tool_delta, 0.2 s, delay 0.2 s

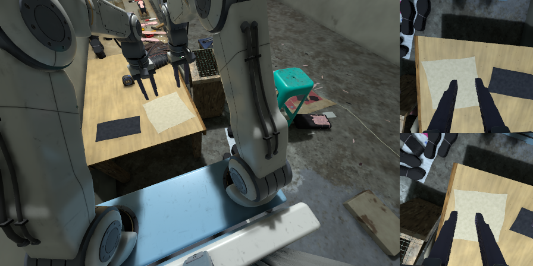R -76 425 535, 0 100 0, -86 0 -51, 31. L -202 426 459, 0 100 0, -86 0 -51, 31. Camera 1113, 0 84 54, 100 0 0

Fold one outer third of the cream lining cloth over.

R500500547 L500500546
